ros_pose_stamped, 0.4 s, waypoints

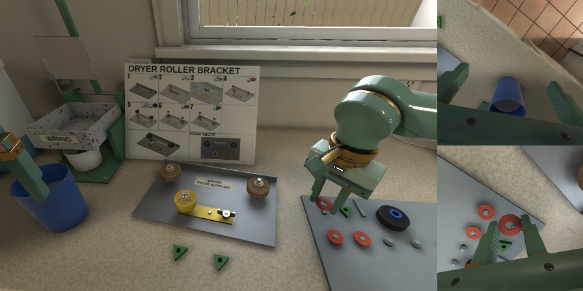R 361 -318 991, 1 0 -100, 91 41 1, 31. L 417 201 1125, 0 0 -100, 0 100 0, 110. Base. Head -18 36. Camera 174 -27 1329, 77 -25 -59, -31 -95 0
right_pose: {position: {x: 0.3606, y: -0.3181, z: 0.9914}, orientation: {x: 0.541, y: 0.841, z: 0.003, w: 0.001}}
right_gripper: {position: 0.0310}
left_pose: {position: {x: 0.4165, y: 0.2013, z: 1.1252}, orientation: {x: 0.000, y: -1.000, z: 0.001, w: 0.000}}
left_gripper: {position: 0.1100}
base: {forward: 0.0000, left: 0.0000, turn_left: 0.000}
head: {pan: -0.315, tilt: 0.629}

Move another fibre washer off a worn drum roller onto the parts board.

right_pose: {position: {x: 0.2987, y: -0.4060, z: 0.9703}, orientation: {x: 0.561, y: 0.828, z: -0.002, w: -0.001}}
right_gripper: {position: 0.0000}
left_pose: {position: {x: 0.4167, y: 0.2015, z: 1.1252}, orientation: {x: 0.000, y: -1.000, z: 0.000, w: 0.000}}
